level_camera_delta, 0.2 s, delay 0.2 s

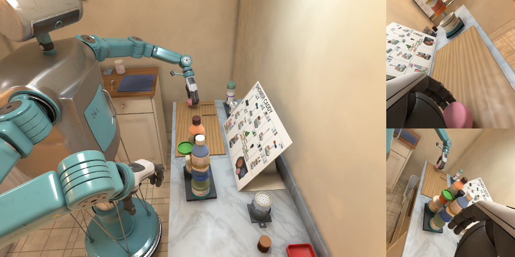R -130 465 306, 1 100 0, 46 -1 89, 73, tips 15 3 124, 21 90 126, 4 90 125. L -27 729 1112, 0 100 0, -43 0 90, 44, tips 15 -17 124, 22 -76 126, 4 -76 125. Base. Camera 787, -2 65 76, 100 3 0

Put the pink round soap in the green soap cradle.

R500500500500500500501t500501500m500500500 L471449419500514500485t501490498i500508499m500503499 B500500500
